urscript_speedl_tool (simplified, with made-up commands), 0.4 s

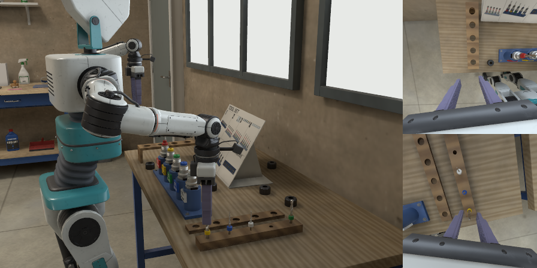R 11 485 1009, 0 100 0, -6 0 -100, 40. L -309 286 1832, 0 100 0, 43 0 -90, 54. Base. Camera 580, 0 24 97, 100 1 0

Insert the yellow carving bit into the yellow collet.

right: speedl(in_tool([0.002, 0.001, 0.004, 0.00, 0.00, 0.00]), a=5)
right: rq_move(176)
left: speedl(in_tool([0.000, 0.000, 0.000, 0.00, 0.00, 0.00]), a=5)
left: rq_move(147)
set_base([0.000, 0.000, 0.000])
